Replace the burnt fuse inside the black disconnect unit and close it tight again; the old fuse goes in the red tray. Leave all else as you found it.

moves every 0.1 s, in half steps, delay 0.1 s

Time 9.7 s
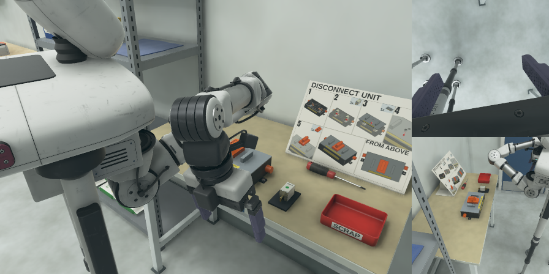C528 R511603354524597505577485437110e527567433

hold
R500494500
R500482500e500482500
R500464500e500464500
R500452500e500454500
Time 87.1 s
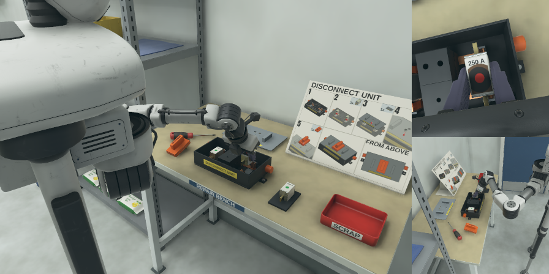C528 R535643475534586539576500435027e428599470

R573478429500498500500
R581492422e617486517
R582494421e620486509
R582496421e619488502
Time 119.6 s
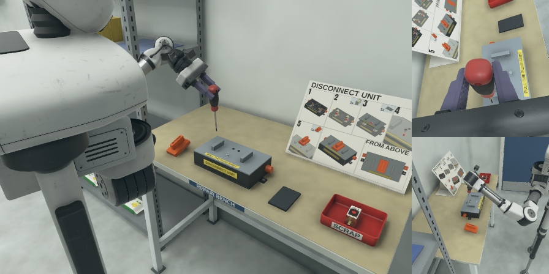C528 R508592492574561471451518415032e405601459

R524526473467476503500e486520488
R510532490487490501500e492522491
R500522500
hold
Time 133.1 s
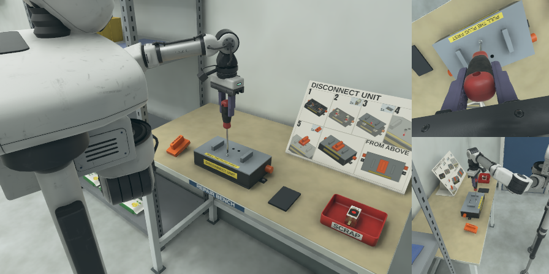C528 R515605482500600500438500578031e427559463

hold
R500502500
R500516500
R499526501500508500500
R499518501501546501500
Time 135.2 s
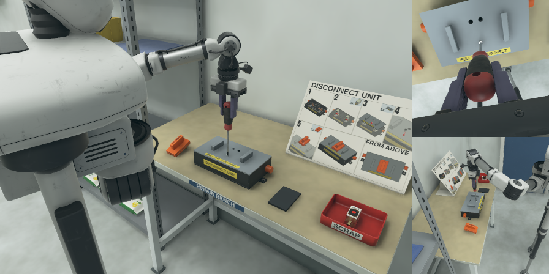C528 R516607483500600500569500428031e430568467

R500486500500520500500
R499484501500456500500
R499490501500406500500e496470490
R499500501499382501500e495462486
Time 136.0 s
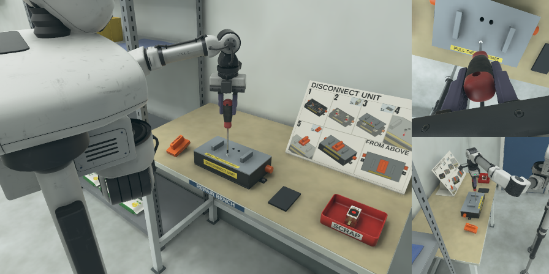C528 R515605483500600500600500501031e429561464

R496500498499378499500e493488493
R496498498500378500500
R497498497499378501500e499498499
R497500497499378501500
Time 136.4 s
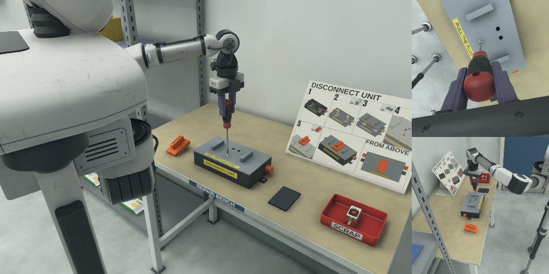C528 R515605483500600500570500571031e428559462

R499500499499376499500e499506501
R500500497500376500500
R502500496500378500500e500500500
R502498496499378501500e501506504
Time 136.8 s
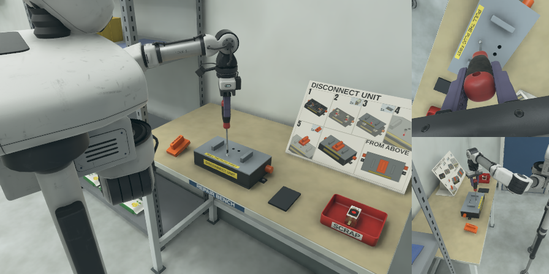C528 R514605482500600500488500599031e427558462

R500500497499378499500e500504503
R500500497499376499500e500502500
R503500497499376499500e501498499
R504500499499378501500e504500502
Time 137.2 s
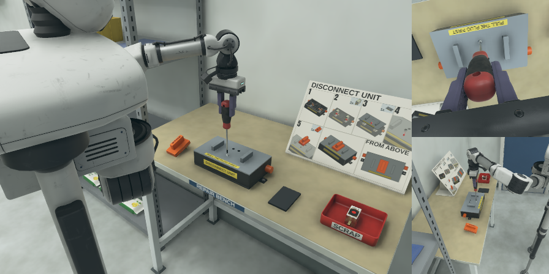C528 R515605482500600500415500552031e427559462

R504500499499378501500e503496500
R503500500500378500500e501502501
R503500500500386500500e501504501
R503514500499426499500
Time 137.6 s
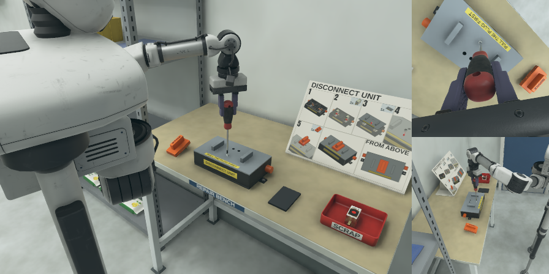C528 R515605481500600500406500466031e428558463

R500526500500480500500
R497520500500544500500
R496514501500594500500
R496512501499620501500e499544517
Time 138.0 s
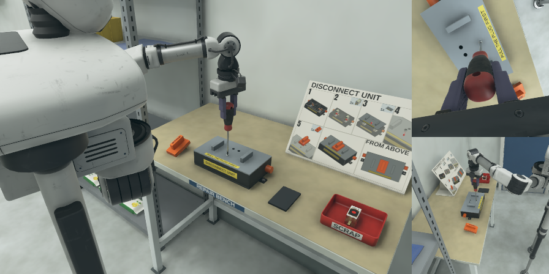C528 R516607481501600501410501457031e428564465

R496512501500626503500e502538514
R496512501501626501500e503524509
R496512504501624501500e499508501
R497512506500624503500e501512504
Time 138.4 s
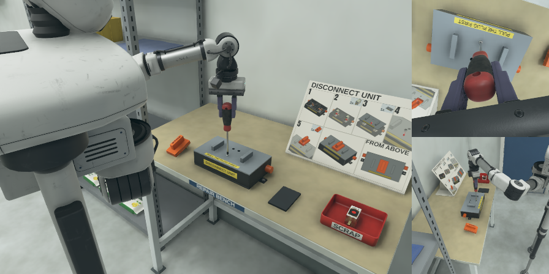C528 R515607481501600500406501534031e428568466

R498512504501624501500e500500500
R498512504501626501500e501504501
R498512504501626501500e500500500
R500512506501626501500e501502501
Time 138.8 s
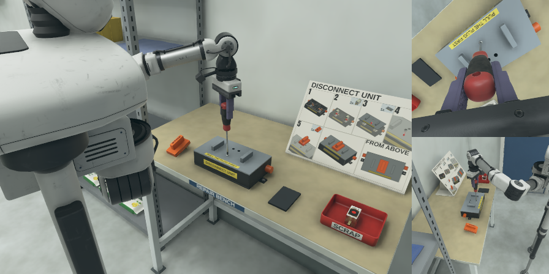C528 R514607482501600500467501594031e428568466

R501512504501624501500e504512504
R501512504501624501500e504502502
R503512503501626501500e501504501
R503512503503626500500e503506503
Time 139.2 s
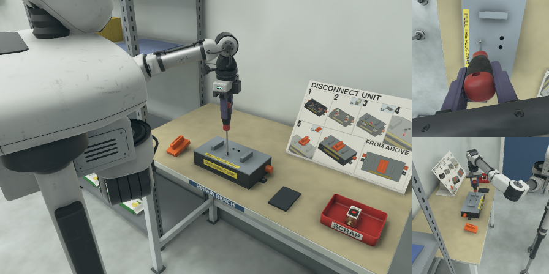C528 R515607483500600500553500585031e428569466

R504512502501626501500e503506503
R504512502501624501500e501494499
R504512502500624500500e503508503
R503512500500626500500e501504501
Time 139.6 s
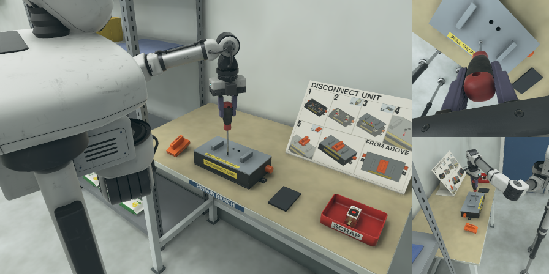C528 R515607483500600500599500511031e429568467

R503512500500626500500e501504501
R501512499500624500500e503516506
R501512499500616500500e504530510
R501512499500576500500
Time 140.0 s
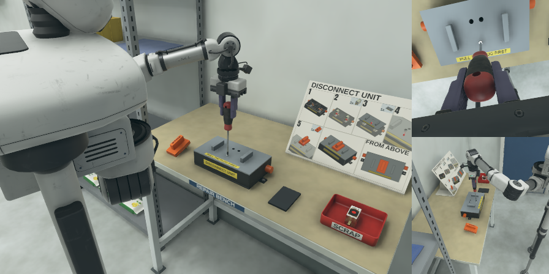C528 R516607483500600500571500429031e430569467

hold
hold
R500512500499502501500
hold
R500508500
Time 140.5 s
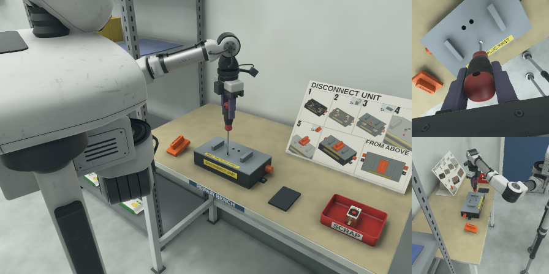C528 R516607482500600500544500410031e430572468

R500498500
R500486500499494501500
R500484500500452500500e499476493
R499490501500406500500e495466488
R497498503500382500500e492464486
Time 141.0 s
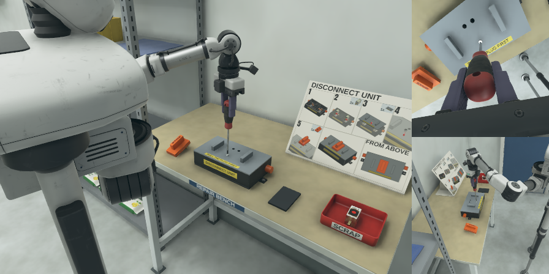C528 R516605483500600500556500417031e430570468

R498500504500378500500e492464486
R497500503500378500500e494462484
R497498500499378499500e494460481
R497500500499378499500e493474487
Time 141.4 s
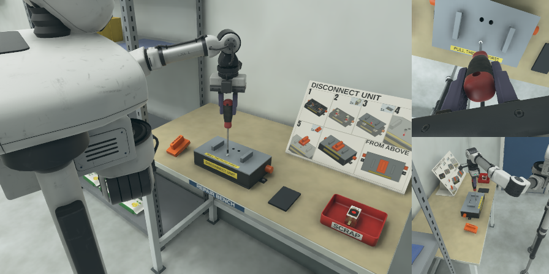C528 R516605483500600500599500490031e429562464

R497500500500376500500e497490494
R496500498499376501500e499498499
R497500497499378501500e497500500
R497498497500378500500e497500500
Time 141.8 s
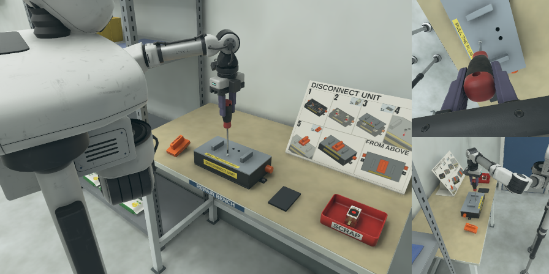C528 R515605483500600500570500572031e428559463

R497500497500378500500e496500498
R499500496499378499500e499506501
R502500496499378499500
R502500496499376501500e501502501
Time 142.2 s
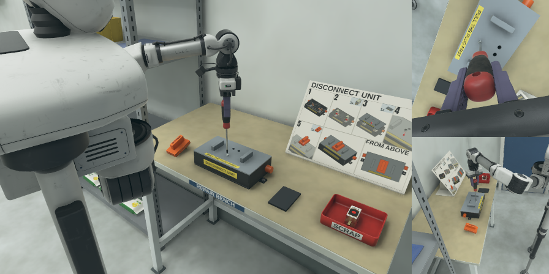C528 R515605482500600500477500597031e427558462

R500500497499376501500
R503500497499378499500e500506503
R503498497499378499500
R503500497500378500500e503504503
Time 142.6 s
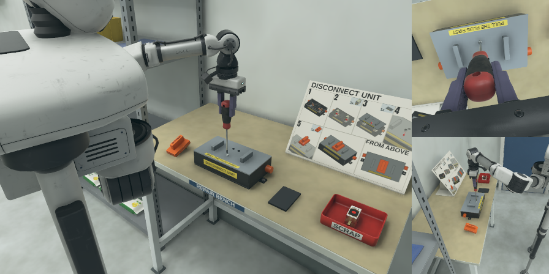C528 R515605482500600500410500543031e428558462

R503500500500376500500
R503500500499376499500e505510506
R503500500499386499500
R503514500500428500500
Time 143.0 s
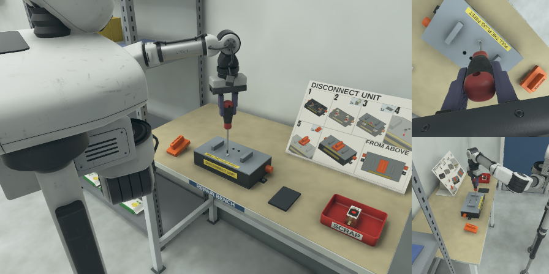C528 R515605481500600500406500466031e428558463

R500526500500480500500
R497520500500544500500
R496512501499594501500e498540515
R496512501499620501500e500530511
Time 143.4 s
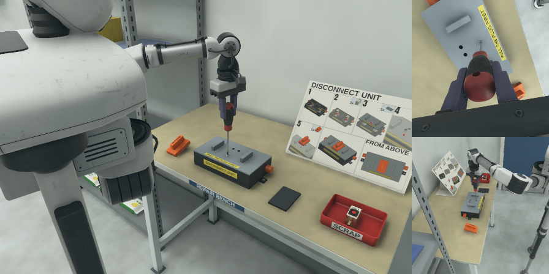C528 R515607481501600501409501457031e428562464

R496510501500624503500e501526510
R496510501501624501500e500532511
R496510504500626503500e505538514
R496510504500626503500e500516506
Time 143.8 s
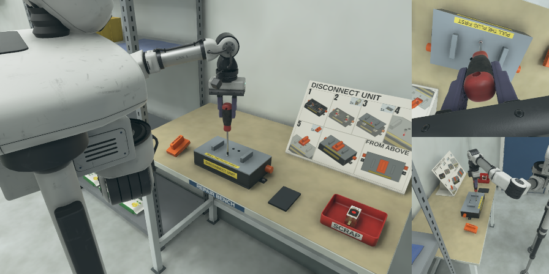C528 R515607481501600501406501533031e428566466

R496510504501624501500e499506501
R497510506501624501500e500502500
R500510506501626501500e503500500
R500510506501626501500e504510504
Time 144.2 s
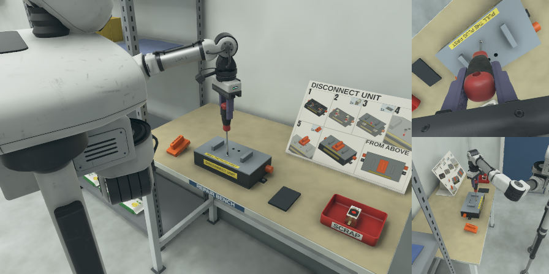C528 R514607482501600500467501594031e428569466

R501510504503624503500e503498500
R501510504501624501500e503498500
R501510504503624500500e503498500
R503510503503626500500e501502501
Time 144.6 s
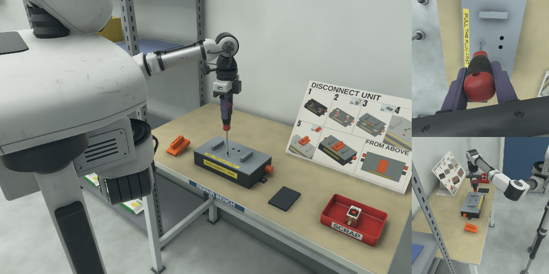C528 R515607483500600499553500585031e428568466

R504510504503626500500e504510504
R506510503501624501500e504500502
R504510502501624501500e506504503
R503510500501626499500e501504501
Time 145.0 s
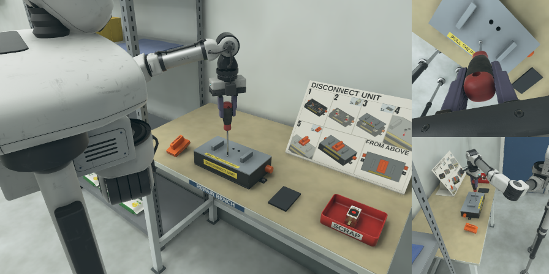C528 R515607483500600499599500511031e429568467

R503510500501626499500e497502500
R501510499501624499500e500512503
R503508497500616500500e504522507
R501496499500576500500
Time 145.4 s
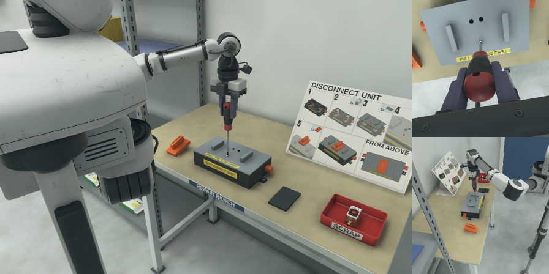C528 R516607483500600500570500429031e430569467

R500486500500522500500
R499484501500456500500
R499490501500406500500e496470490
R500498503499384499500e492462486
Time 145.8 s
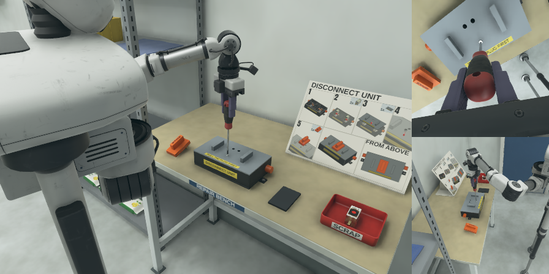C528 R516606483500600500556500417031e430569467

R497500503499378499500
R496500501500376500500
R497500500499378501500
R497500500499378501500e498468486
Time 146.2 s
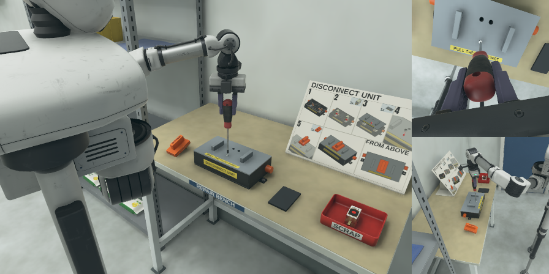C528 R515605483500600500600500490031e429563465

R497500500500378500500e496486493
R496500498500378500500
R496500498499378499500e494504500
R497498497500376500500
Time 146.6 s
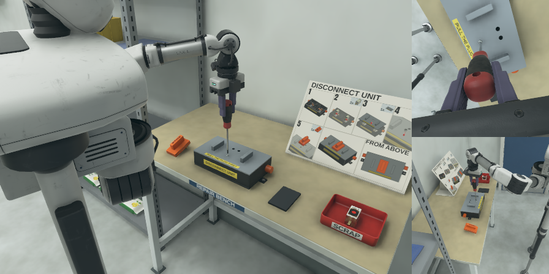C528 R515606483500600500570500571031e428559463

R499500496499376501500e499504501
R500500497499378501500
R500500497499378499500e499506501
R500498497500376500500
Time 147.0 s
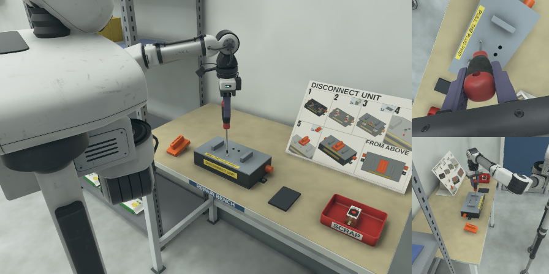C528 R514606482500600500488500599031e428559463

R502500496500376500500e500504503
R503500497500378500500
R503500497499378499500e499504501
R503498497499378499500e501504501
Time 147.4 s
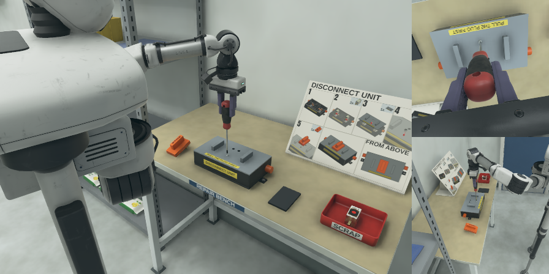C528 R515606482500600500410499543031e428558462

R504500499499378499500e504508504
R504500499499378501500e506496500
R503500500499384501500e504506504
R501498501500426500500
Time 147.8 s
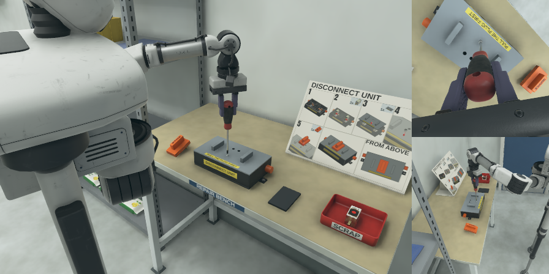C528 R516605481499600500410499457031e429559463

hold
R500500500500496500500
hold
hold
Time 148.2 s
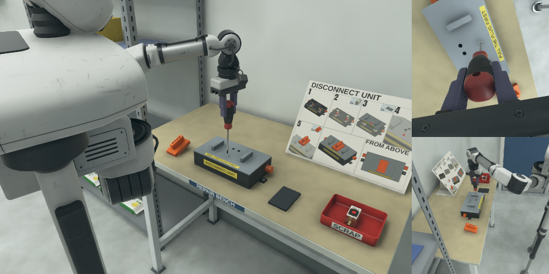C528 R516605481500600500422500438031e429559463

R499516501
R500528503500508500500
R499520501501548499500
R497514500500594500500e499538514
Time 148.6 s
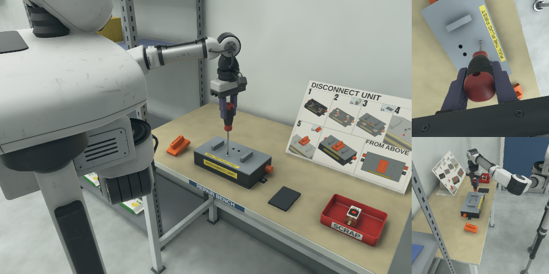C528 R516607482500600500418500443031e428561464

R496512501499618501500e499540514
R497512503500624503500e502540514
R497512500501624501500e500518506
R497512503501624501500e499508501
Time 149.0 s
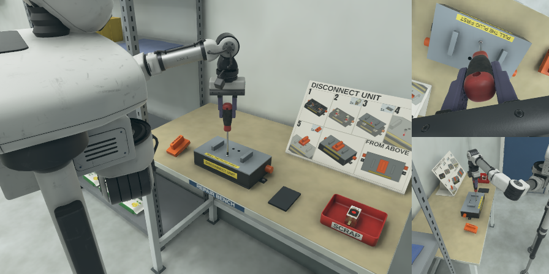C528 R515608482500600500403500523031e428568466

R497512503501624501500e500512503
R498512504501624501500e500502500
R498512504501624501500e501504501
R500512503501624501500e499496499
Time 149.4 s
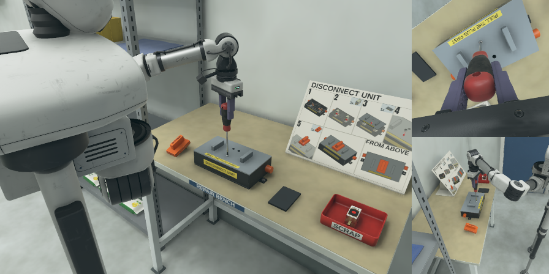C528 R515608482501600500467501594031e428569466

R500512503501624501500e500500500
R500512503501624501500e503508503
R501512504501626501500e501504501
R501512504501626501500e503506503
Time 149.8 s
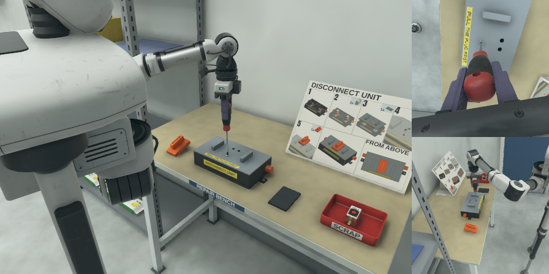C528 R515608483501600500554500584031e428569466

R503512503501624501500e503496500
R503512503501624501500e504502502
R504512502501624501500e501504501
R503512500501624501500e501502501
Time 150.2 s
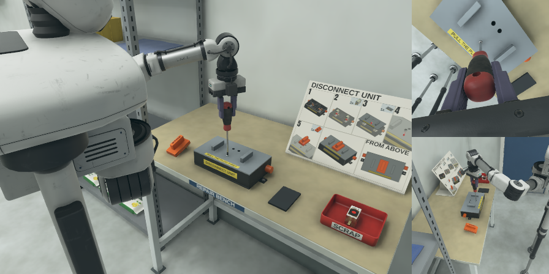C528 R515608483500600500598500522031e429568466

R503512500501624501500e501510504
R503512500501624501500e500502500
R503512500501624501500e501504501
R500510500500616500500e503516506
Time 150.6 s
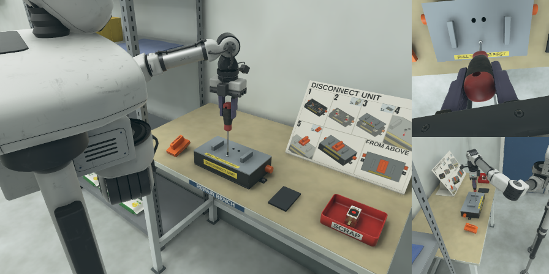C528 R516608483500600500571500429031e429569467

R500498500500576500500e504512504
R500488500499522501500
R500486500499456501500
R499490501500406500500e495466488
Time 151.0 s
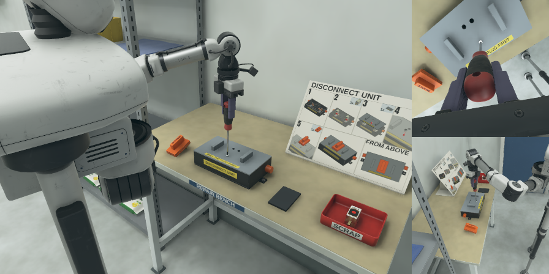C528 R516606483500600499549500413031e430570467

R499498501500382500500e491460484
R497500503500378500500
R497500500500378500500
R497500500500378500500
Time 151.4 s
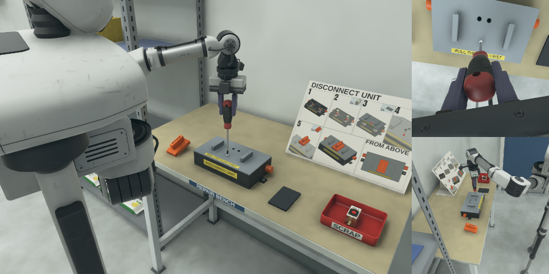C528 R515606483500600500598500479031e429563465

R499500499500378500500
R499500499500378500500e497488494
R499498499497378500500e499498499
R499500499497376500500e499504501
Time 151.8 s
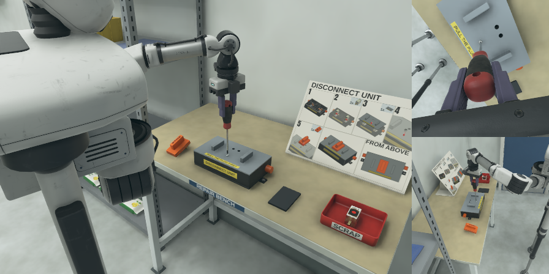C528 R515606483500600500570500571031e428559463

R497500497500376500500e499502501
R499500496500378500500e497500500
R500498497500378500500e499498499
R500500497497378500500e503500500
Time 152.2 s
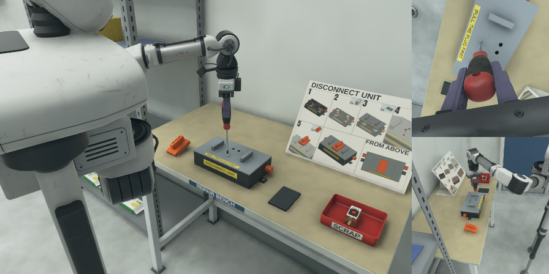C528 R515606482500600500488500599031e427559463

R503500497497378500500e500500500
R501500499500376500500e500500500
R501500499500376500500e503498500
R503500497500378500500e503498500
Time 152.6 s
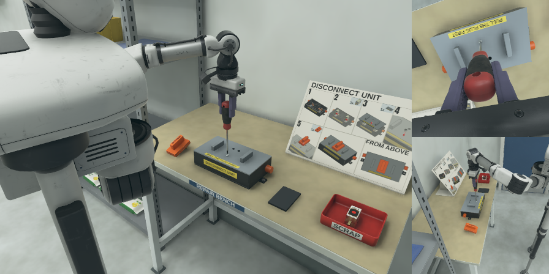C528 R515606482500600500421500561031e428559463

R504500499499378499500e504494499
R503500500499378499500e503504503
R501498501499376499500e501502501
R501502501500384500500e501502501
